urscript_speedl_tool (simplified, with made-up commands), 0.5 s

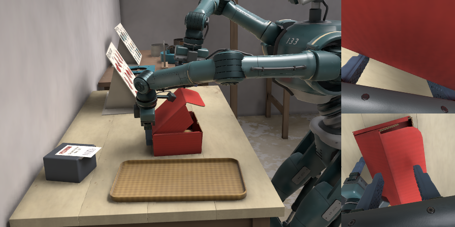R 44 330 1435, -17 99 -1, 98 17 6, 50. L -95 490 1373, -2 94 34, 5 34 -94, 90. Base. Camera 538, -1 30 96, 100 4 0

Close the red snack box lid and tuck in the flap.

right: speedl(in_tool([0.000, 0.002, 0.082, 0.04, 0.01, 0.00]), a=5)
right: rq_move(139)
left: speedl(in_tool([0.000, 0.000, 0.000, 0.00, 0.00, 0.00]), a=5)
left: rq_move(47)
set_base([0.000, 0.000, 0.000])
